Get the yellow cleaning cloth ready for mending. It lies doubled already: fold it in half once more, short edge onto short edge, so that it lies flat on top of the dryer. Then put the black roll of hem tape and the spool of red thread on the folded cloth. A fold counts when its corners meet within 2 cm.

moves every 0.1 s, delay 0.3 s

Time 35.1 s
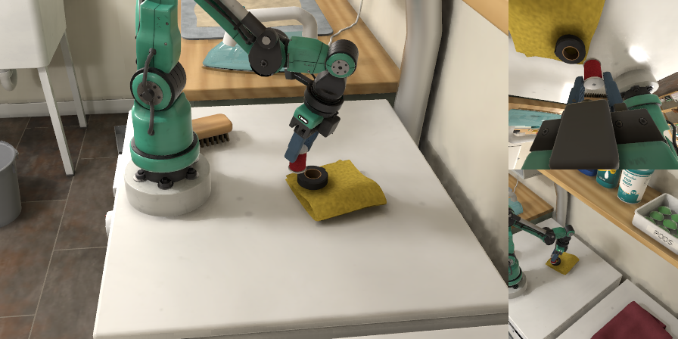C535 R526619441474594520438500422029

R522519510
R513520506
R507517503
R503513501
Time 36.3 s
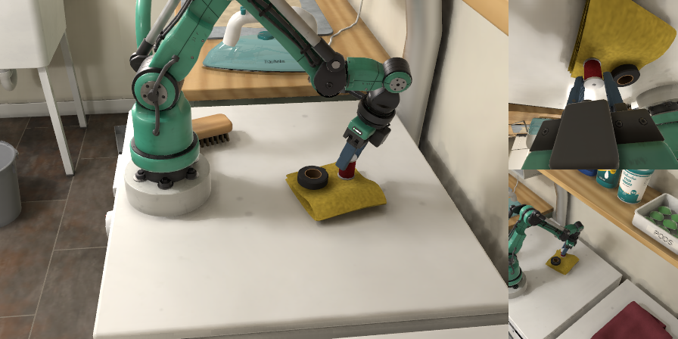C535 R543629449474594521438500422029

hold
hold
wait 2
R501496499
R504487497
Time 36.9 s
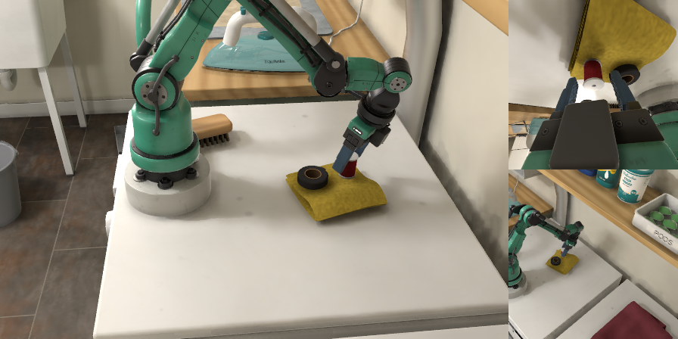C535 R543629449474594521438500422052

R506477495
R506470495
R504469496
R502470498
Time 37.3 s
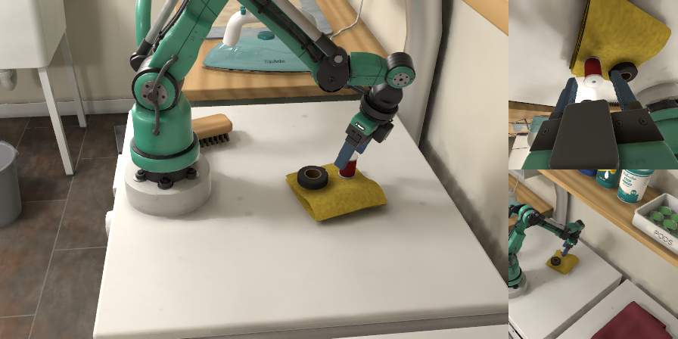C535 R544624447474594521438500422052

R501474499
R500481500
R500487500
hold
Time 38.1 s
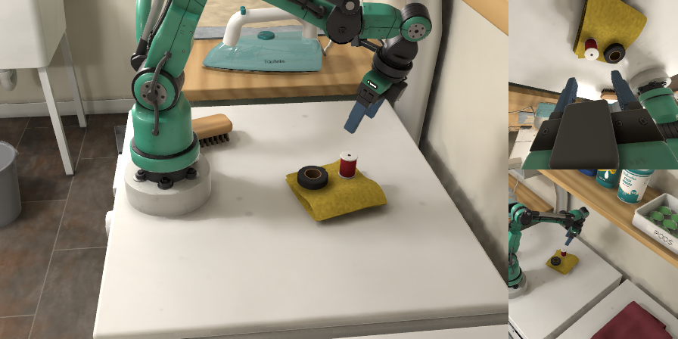C535 R545609446474594521438500422052

R499502503498495499480
R497504506496489498500
R496506507495485496500
R496507507495484496500
R496507508494483496500
R496507509494482496500
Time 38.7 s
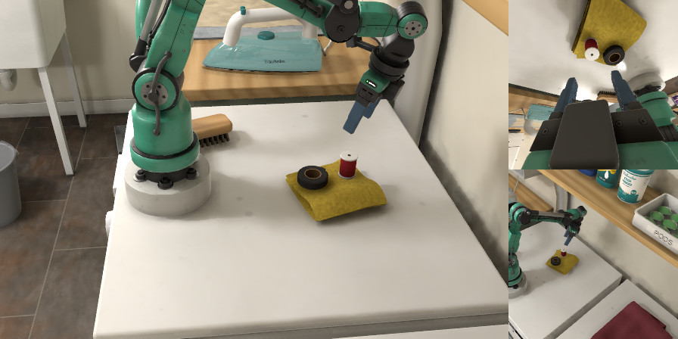C535 R544610448475596513448498414045

R496507509494482495500
R496507508494483495500
R496506508494483496500
R497506509494483496500
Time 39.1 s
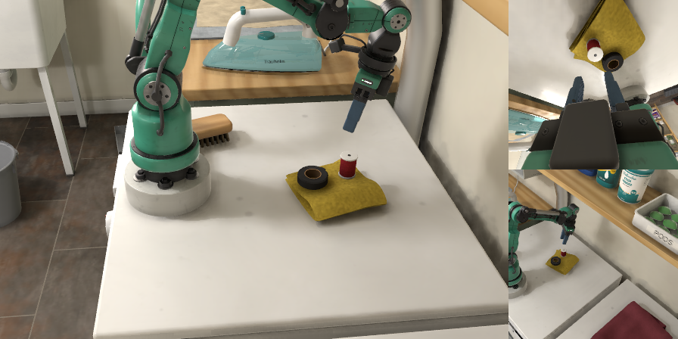C535 R543613452480598499471493404032

R497506509494482496500
R497507509494482496500
R497507509494483496500
R497507509494483496500
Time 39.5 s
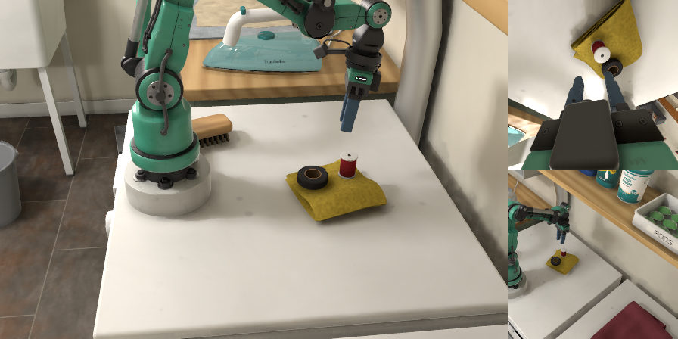C535 R541616455488598486495485401032

R497506509494482496500
R497506508494482496500
R498506507495483495500
R499506506495483496500
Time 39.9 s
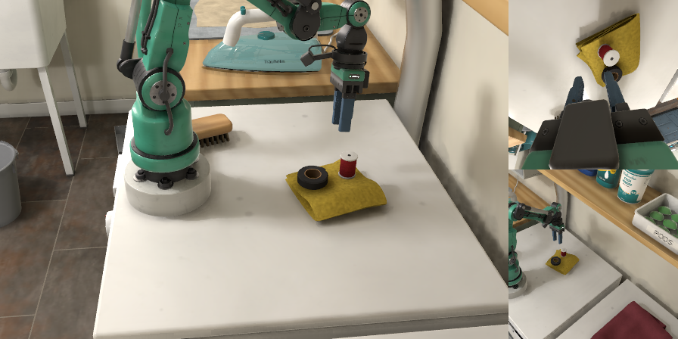C535 R540619459498597475519476405032

R500506505495483496500
R501507503495485496500
R502516502496488496500
R503526500498490497500
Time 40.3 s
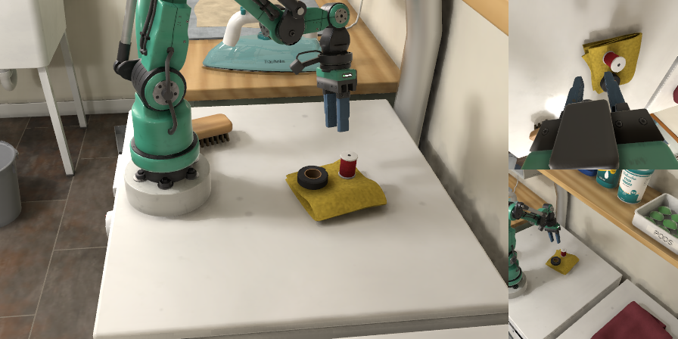C535 R540621462511594469540467414032

R504528497499492498500
R505524494499495498500
R505519493500497499500
R505516494
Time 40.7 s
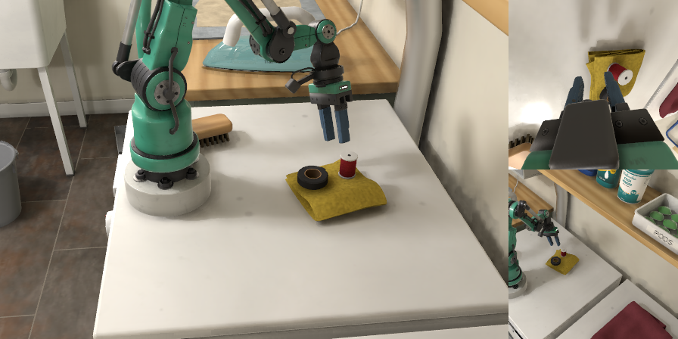C535 R541630462520592468551462423032

R503511496500500500500
R502508498
R501504499
hold
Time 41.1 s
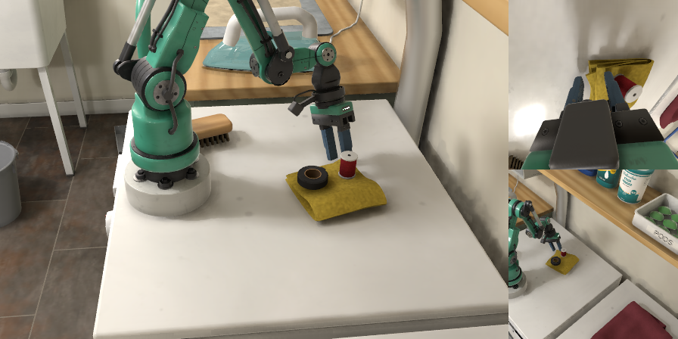C535 R543637459522592468552461424032

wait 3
R500500500500500500493
R500500499
R501500499
R501500499500500500493
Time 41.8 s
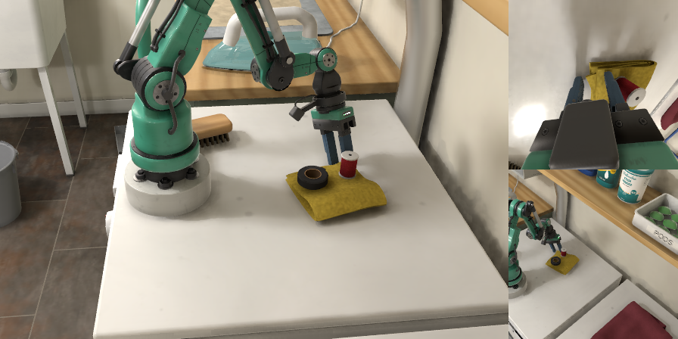C535 R543638459522592468552461424032

R501499499
R501499499500500500496
hold
R500500499
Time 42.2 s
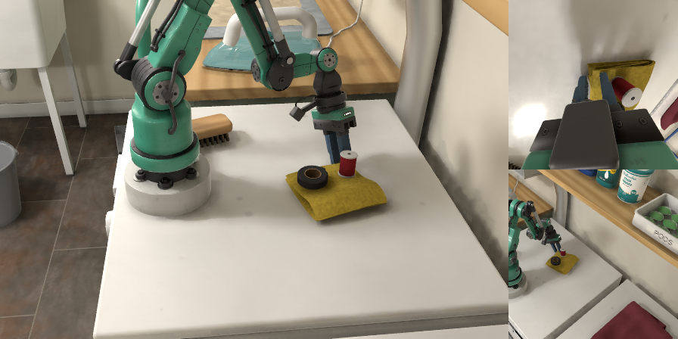C535 R543638459522592468552461424018

R500500499
hold
hold
R498494502
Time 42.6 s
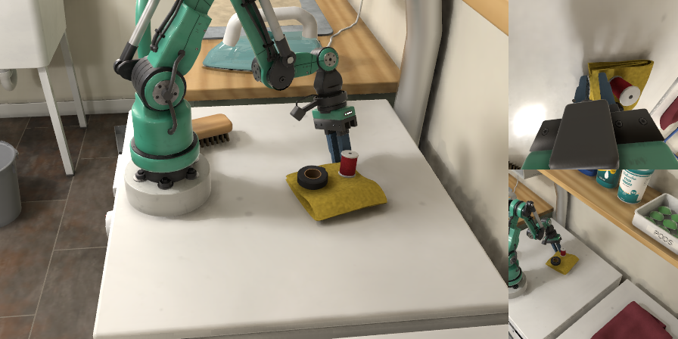C535 R543638458522592468552461424015

R496486505
R494479509
R493476511
R492477511
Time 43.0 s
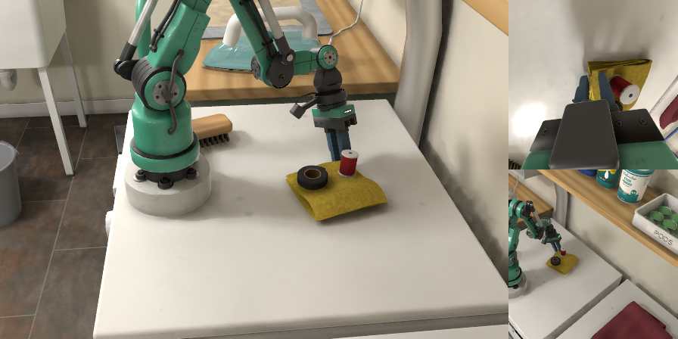C535 R543635459522592468552461424014

R494482509
R497490505
hold
hold
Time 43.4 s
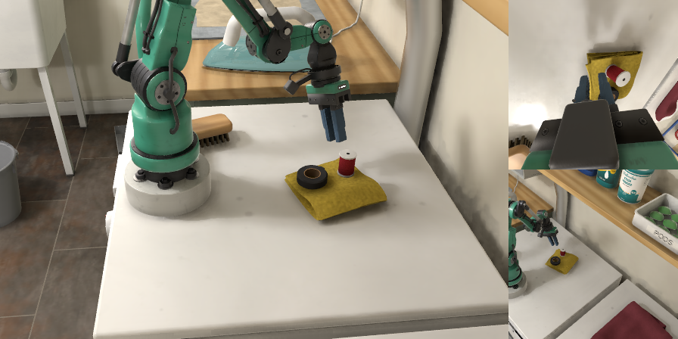C535 R540626463522592468552461424014

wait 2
R498488502500500500540
R497476504500500500540
R496470506500500500540
R496470506500500500540
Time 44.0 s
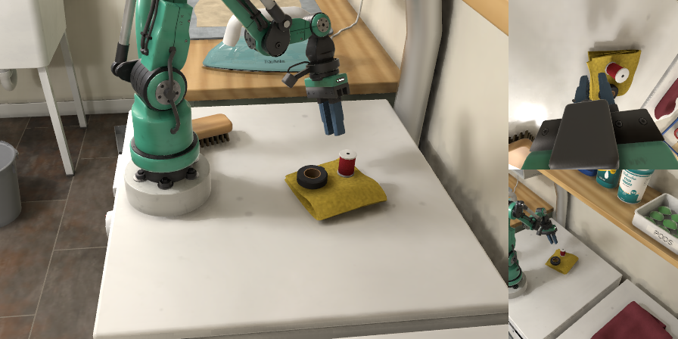C535 R539623464522592468552461424014

R496474505500500500540
R497481503500500500522
R498489502
hold
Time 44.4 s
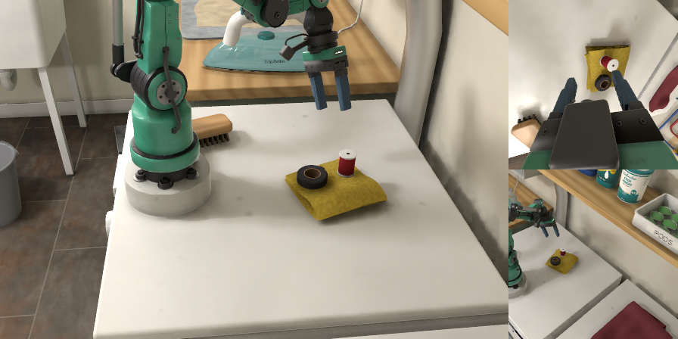C535 R538611466522592468552461424069

hold
hold
hold
hold
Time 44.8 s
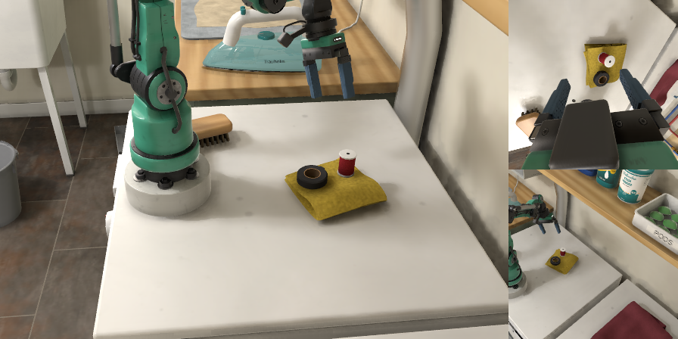C535 R537608467522592468552461424076

hold
hold
hold
hold
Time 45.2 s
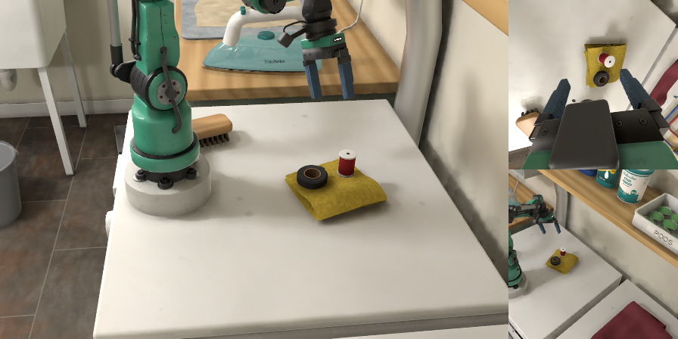C535 R537608467522592468552461424076

hold
hold
hold
hold
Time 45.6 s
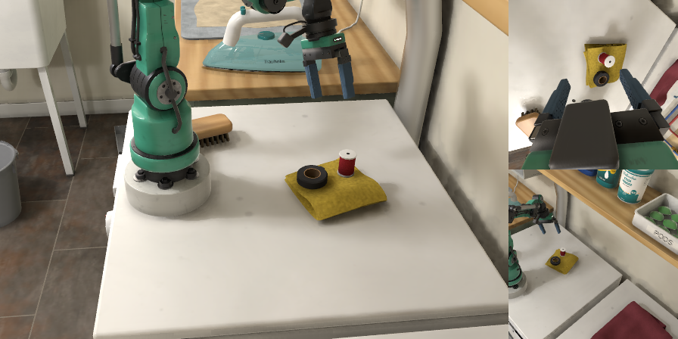C535 R537608467522592468552461424076

done
